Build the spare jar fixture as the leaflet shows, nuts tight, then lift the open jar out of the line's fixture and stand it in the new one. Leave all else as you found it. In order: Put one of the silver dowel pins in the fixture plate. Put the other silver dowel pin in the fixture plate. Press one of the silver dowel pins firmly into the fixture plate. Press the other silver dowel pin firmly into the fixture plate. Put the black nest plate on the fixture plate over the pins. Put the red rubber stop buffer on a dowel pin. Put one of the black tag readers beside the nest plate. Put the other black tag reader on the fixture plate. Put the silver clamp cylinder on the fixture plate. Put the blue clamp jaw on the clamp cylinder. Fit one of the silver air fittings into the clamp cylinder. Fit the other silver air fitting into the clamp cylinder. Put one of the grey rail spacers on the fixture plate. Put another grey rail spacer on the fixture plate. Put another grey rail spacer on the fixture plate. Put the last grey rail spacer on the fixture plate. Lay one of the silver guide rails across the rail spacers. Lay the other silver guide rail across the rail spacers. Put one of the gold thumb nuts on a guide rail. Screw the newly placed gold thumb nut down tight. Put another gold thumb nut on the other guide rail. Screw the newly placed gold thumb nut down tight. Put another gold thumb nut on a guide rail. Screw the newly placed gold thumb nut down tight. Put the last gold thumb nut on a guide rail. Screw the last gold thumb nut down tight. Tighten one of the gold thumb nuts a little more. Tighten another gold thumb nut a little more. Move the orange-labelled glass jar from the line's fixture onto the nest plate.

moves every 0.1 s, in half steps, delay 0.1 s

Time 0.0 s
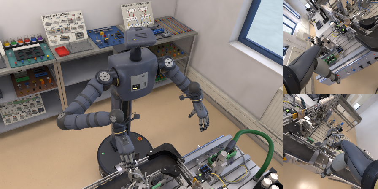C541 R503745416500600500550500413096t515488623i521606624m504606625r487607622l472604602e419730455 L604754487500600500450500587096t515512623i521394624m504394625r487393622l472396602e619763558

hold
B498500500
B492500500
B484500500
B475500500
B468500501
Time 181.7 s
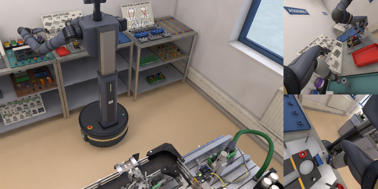C541 R371792766499600503590502457002t515534624i516557625m506545564r490542558l478541552e420727789 L287775759533586538444550434096t515512623i521394624m504394625r487393622l472396602e310761675

hold
hold
hold
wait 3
R501500498t501512496i502489496
Rt501514495i502487495m500500499r499501499l500500499
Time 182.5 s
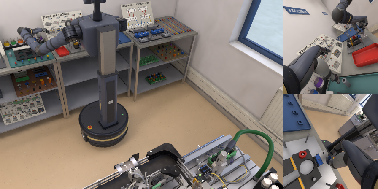C541 R371792766499600503590502457002t515534625i516557626m506545564r490542558l478541552e420727789 L287775760533586538444550434096t515512623i521394624m504394625r487393622l472396602e310761675

Rt501515495i502486495
R500502500
Rm500500499r500501499
R500502500
R500504500
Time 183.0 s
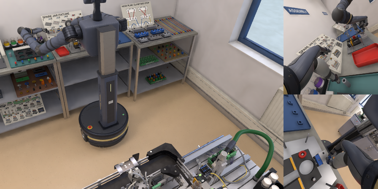C541 R371792765499600503590502457001t515535624i516557626m506545563r490543556l478541551e420727789 L287775760533586538444550434096t515512623i521394624m504394625r487393622l472396602e310761675

R500506500
R500506500
R499508502
hold
R500508500
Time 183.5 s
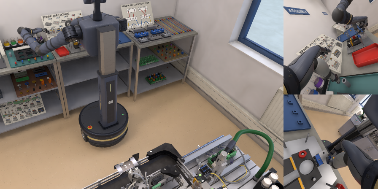C541 R371792766499600503590502457001t515535624i516557626m506545563r490543556l478541551e420727789 L287775759533586538444550434096t515512623i521394624m504394625r487393622l472396602e310761675

hold
R500510500
hold
R500510500
R500512500
hold
R500514500
hold
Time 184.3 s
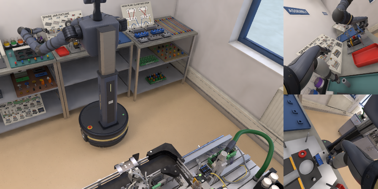C541 R371793765499600503590502457001t515535624i516557625m506545563r490543556l478541551e420727789 L287775759533586538444550434096t515512623i521394624m504394625r487393622l472396602e310761675

hold
Rt502515495i503485494
R502514501t503521492i504479491
R500516503t503522491i504478490e501516498
R499516502500500500500
R500512500e503520497
hold
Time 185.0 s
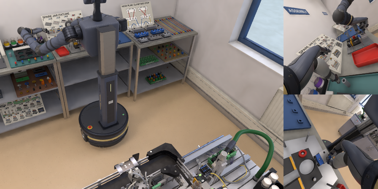C541 R371794765499600503590502457000t515535624i517556625m506545563r490543556l478541551e420730788 L287775759533586538444550434096t515512623i521394624m504394625r487393622l472396602e310761675

R502514501
R502516501
hold
R502516501
R502518501
hold
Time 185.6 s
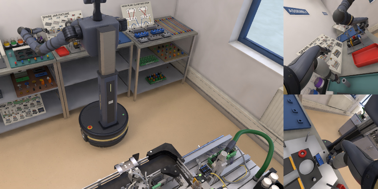C541 R371794765499600504590502457001t515535624i517556625m506545563r490543556l478541551e420730788 L287775759533586538444550434096t515512623i521394624m504394625r487393622l472396602e310761675

R502520501
hold
R502522501
hold
R499502502
R500502503
hold
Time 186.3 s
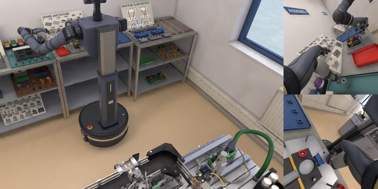C541 R371794765499600503590502457001t515535624i517555625m506545563r490543556l478541551e420730788 L287775760533586538444550434096t515512623i521394624m504394625r487393622l472396602e310761675

hold
hold
hold
R502504501
R503500500
R502498501t502517494i502484493
